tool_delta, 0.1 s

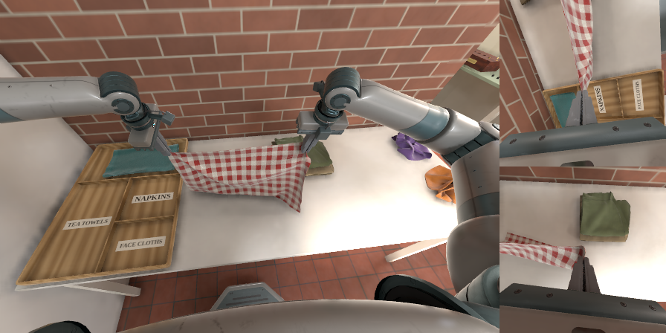R 198 454 452, -3 97 25, 100 3 1, 3. L -292 457 440, -3 97 25, 0 26 -97, 2. Base. Head -7 51. Camera 1576, 0 78 63, 100 0 0

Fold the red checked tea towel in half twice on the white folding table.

R433508540499493500499 L506563543492501500499 B500500500
